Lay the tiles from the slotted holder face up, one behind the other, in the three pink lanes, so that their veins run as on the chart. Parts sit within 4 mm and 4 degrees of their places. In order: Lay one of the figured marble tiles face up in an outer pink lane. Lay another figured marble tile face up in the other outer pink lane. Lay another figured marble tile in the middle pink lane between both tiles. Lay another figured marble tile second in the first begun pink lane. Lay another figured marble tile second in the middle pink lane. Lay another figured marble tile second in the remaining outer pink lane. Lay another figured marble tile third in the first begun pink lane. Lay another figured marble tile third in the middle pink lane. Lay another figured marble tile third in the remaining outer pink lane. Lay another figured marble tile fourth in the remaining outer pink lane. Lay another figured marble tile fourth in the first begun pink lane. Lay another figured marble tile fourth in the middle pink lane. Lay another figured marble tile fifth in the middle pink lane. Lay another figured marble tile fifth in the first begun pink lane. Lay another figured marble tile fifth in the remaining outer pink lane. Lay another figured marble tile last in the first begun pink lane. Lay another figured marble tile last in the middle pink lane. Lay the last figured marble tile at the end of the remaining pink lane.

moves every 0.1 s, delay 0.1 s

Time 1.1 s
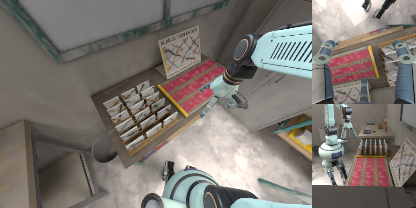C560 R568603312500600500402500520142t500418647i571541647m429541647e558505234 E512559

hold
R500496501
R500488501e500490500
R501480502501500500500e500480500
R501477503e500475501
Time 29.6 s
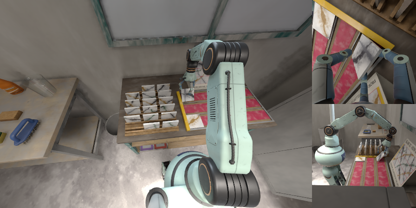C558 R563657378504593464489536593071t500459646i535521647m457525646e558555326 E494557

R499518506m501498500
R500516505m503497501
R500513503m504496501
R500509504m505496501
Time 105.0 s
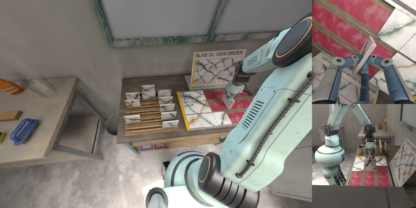C558 R629645355526597503404526489004t500486646i506506642m495506643e581526297 E494557

hold
R499505502495501497500
R499510503491502495500
R499511504493501496500
R500508503497500498500
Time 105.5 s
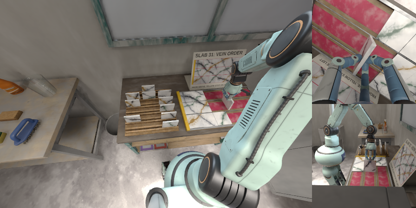C558 R629648356530595495405529488004t500486646i506506642m495506643e581530302 E494557

R501505502
R501503503501500500500
R501503500505500500500
R500505495508500500500t500517491i485489489m515489488
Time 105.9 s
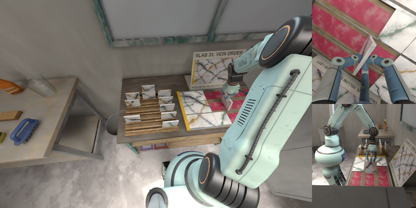C558 R630650357531595495405530488004t500486645i506506642m496506643e582531303 E494557

R498506494506500498500t500506498i495496497m505496497
R496505497503500494500t500499500i501501500m499501500
R492506500501500489500t500497500i502502500m497502500
R489507500501500488500t500495499i504502500m496502500
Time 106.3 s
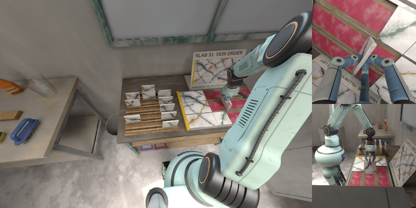C558 R628652356539592502409539490009t500484646i508508643m494508643e579529302 E494557

R490504498501500492500t500482500i516508502m483508502
R492502497501499498500t500478500i524511503m477510503
R490504496t500484501i523510503m479509503
R488508496500499502500i519507502m487505502
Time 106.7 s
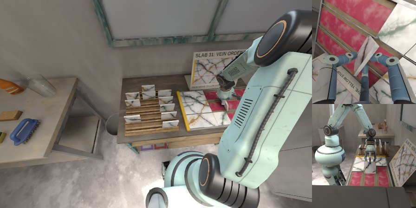C558 R624654355545589504411545490051t500463646i528518646m474517646e575529303 E494557

R489512497500499503500i513505501m492502501
R491516497m495501500
R493519498501500501500i503501500m496500500
R494519499i497498500m497500500
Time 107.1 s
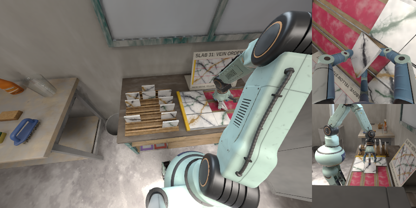C558 R619660353543590505410543490066t500462647i540523647m466520647e575531306 E494557

R497517500i495497500
R498513500i494496500m499499500
R496508499i495496500m500499500
R494504499i496497500m501499500
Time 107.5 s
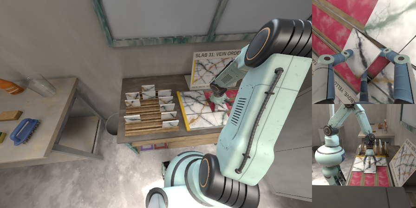C558 R618666353542590505410543490063t500462647i535520647m465520647e575535309 E494557

R494502499i496497499
R494500500m502499500
R494500500m502499500
R494500499
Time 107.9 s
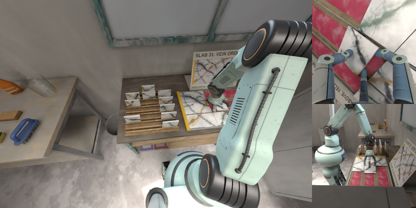C558 R615667353542590505410543490060t500462647i532518646m466519647e574535309 E494557

R494500499i501500500m501500500
R494500499i501501501
R496496500
R500492500499500502500i501501500
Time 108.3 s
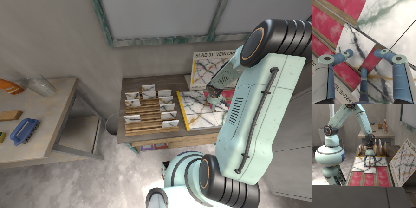C558 R613667352542590505410543490059t500462647i532518647m467519647e573534309 E494557

R508490501499500507500
R515491501498500513500
R521494502498500518500
R525498503498500521500
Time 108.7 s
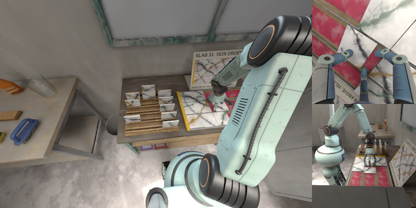C558 R618663353526597502404526489060t500462647i533519646m467519647e580532305 E494557

R528500504498500523500
R531501505497499526500
R531502505498499526500
R526505504499500521500
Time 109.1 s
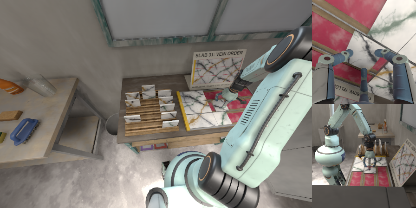C558 R629663355494600498401494489060t500462647i533519646m467519647e597542305 E494557

R517508502499500514500
R507509500500500507500
R498506499
R491503498
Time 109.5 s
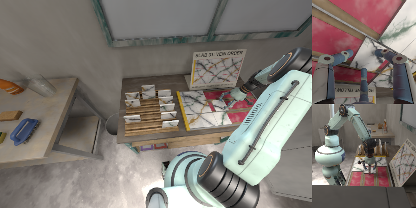C558 R634666355476597497404476489060t500462647i533519646m467519647e604550307 E494557

R486501498
R484500498
R483500498
R484500498
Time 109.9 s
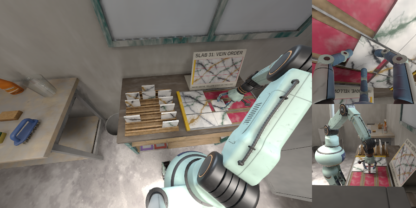C558 R628666354477597497403477489061t500461647i533519646m467519647e601546307 E494557

R487500498t500502500
R492500499
R495500499
R498500500t500502499
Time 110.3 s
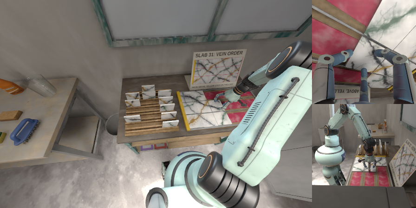C558 R623666354477597497403477489060t500461647i533519646m467519647e599545306 E494557

hold
hold
hold
R501493500
R502487501t500501500i497498500m503498500
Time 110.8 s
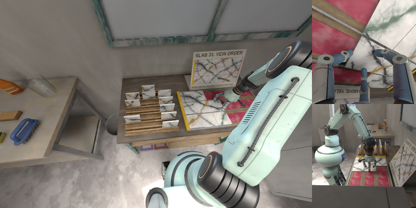C558 R623666354477597497403476489060t500462646i533519646m467519647e599544306 E494557

R500487501t500505499i493496498m508495498
R495491500499501500500t500507499i491495498m510494497
R483489500499504500500t500504500i497498500m504498500
R470485499498508499500t500503501i498499501m502499501
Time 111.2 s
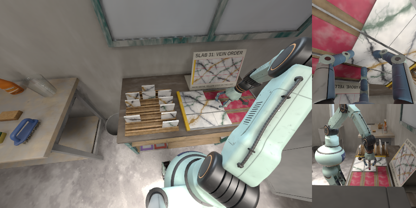C558 R622661354477597497403477491045t500468645i526515645m475514645e596540305 E494557

R455483498497512498500t500502501i499500502
R444483499497515497500t500500501i500500501
R438485499497516497500t500506499i493496498m508496498
R435486499496517498500t500501500i499500500m499500500
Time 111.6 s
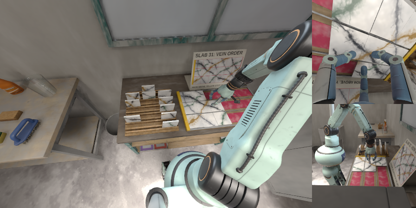C558 R597653353481598498403481514041t500470647i525514646m476514646e581529301 E494557

R435486500496518498500t500505499i494497499m504497499
R437484502497518497500t500499500i503501501m497502501
R437484502497517498500
R436485501497517498500t500498501m497502501
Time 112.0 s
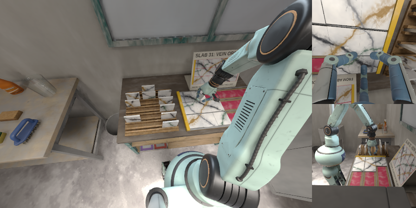C558 R573647353485599498408486537037t500473646i522513646m478513646e565521296 E494557

R437486500498518498500
R437486500498518498500
R437490500498518498500
R435494500498518498500
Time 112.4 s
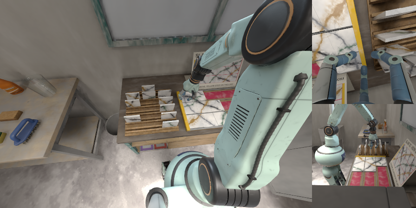C558 R545641353489599499421492561041t500471647i525514646m476514646e552518292 E494557

R433496501498518498500
R433497501498518498500
R433499501499518498500
R432500500499519498500
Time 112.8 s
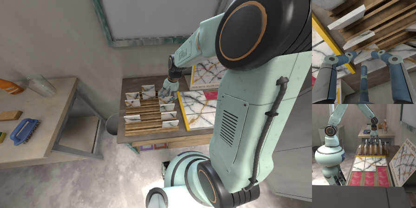C558 R512639353494600499443497582041t500471647i525514646m475514646e539520292 E494557

R435500501499519498500
R435499502500518498500
R435499501500518498500
R437500499500518499500
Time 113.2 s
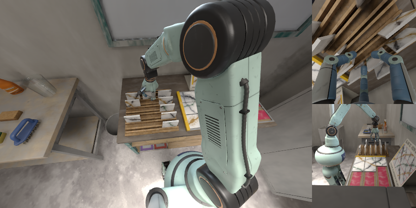C558 R487639353497600500465500594041t500471647i525514646m475514646e525526294 E494557

R445502499500516499500
R456503499500512499500
R471504500500508500500
R485504500500504500500
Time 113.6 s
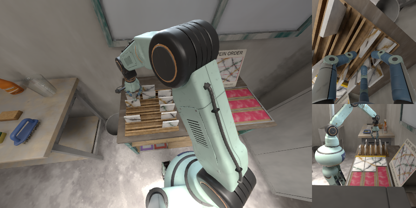C558 R465640352500600500486500599041t500471647i525514646m475514646e514533296 E494557

R494502500500502500500
hold
hold
R500508500
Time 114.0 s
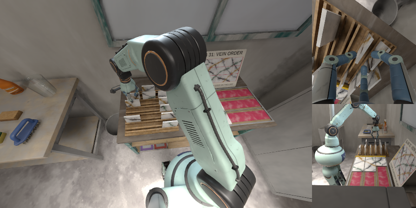C558 R462640352500600500489500599041t500471647i525514646m475514646e512534296 E494557

R499515500
R499521500
R499524500t500507500i495498500m505497500
R499519500t500513500i490495500m510494500
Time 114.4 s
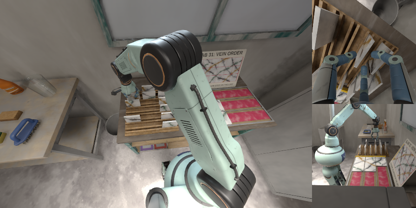C558 R462648352500600499488501599041t500471647i525514646m475514646e510538299 E494557

R500510500501500501500t500513500i490495500m510494500
R500504500t500512500i490494500m510494500
Rt500506500m505497500
Rt500501500m500500499
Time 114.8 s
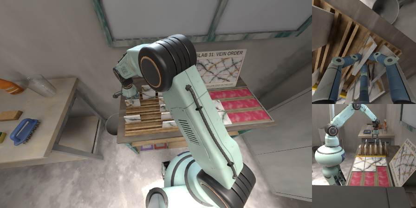C558 R461652352499600500489500599016t500485648i515509647m486509647e510539299 E494557

Rt500504498i498498499m502498499
Rt500512494i489493493m512492493
Rt500519490i482488487m520487488
Rt500521488i480486485m521486485
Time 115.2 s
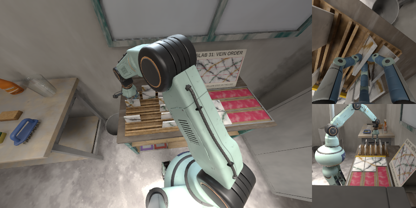C558 R461652352499600500488500599007t500487647i507508644m493508644e510539299 E494557

R500496500i487487490m514487490
R500489501t500519490i489488492m511487492
R499477501i490487492m510487492
R500465501i491487492m509487492
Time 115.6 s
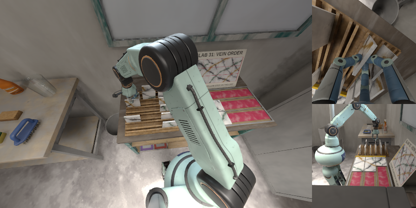C558 R461645352499600500488500599005t500486647i506507644m494507644e511537298 E494557

R503456501500499500500t500518490i492487493m508487492
R508452502500498499500t500517491i489490492m512490491
R518457503500495499500i489491492m511491492
R529466505500492498500i490491492m510491492
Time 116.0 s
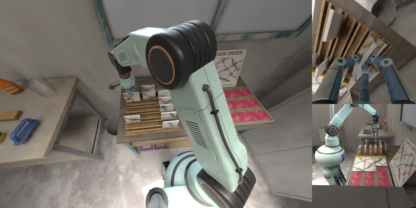C558 R465628353500600501485499599005t500486647i506507644m494507644e517529293 E494557

R544479507500488497500t500516492i490491493
R556491508499485497500i491491493m509491493
R560497509499484497500
R560499511499483497500
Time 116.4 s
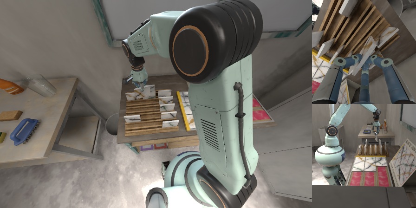C558 R491623357504600501461501592005t500486647i506507644m494507644e528522290 E494557

R560499511499483496500
R562499512500483496500
R562499512499483496500
R562500511499483496500
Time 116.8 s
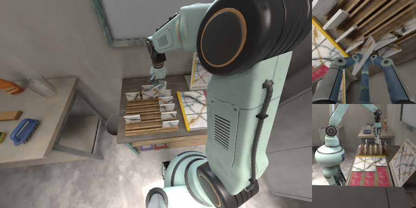C558 R515623362508600501441504581005t500486647i506507644m494507644e539519290 E494557

R562500510499482496500
R562500510499483496500
R564502510498483496500
R564504511498483496500
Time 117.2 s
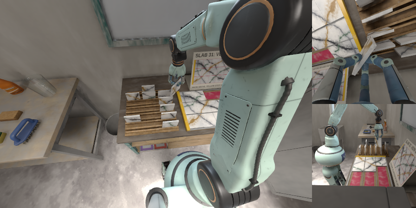C558 R543623367512599501422508562005t500486647i506507644m494507644e548518291 E494557

R562508511498483496500
R560511511498483496500
R561513511498483496500
R564514512498483496500
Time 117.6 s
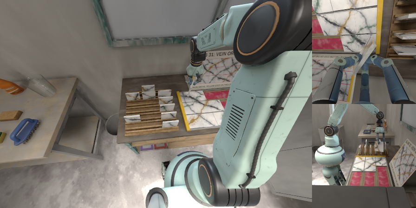C558 R570628371516599502410514540005t500486647i506507644m494507644e557521296 E494557

R564514511497483496500t500515492i492491494m508491494
R564514511497483496500
R563513512498483496500
R561512512498484496500
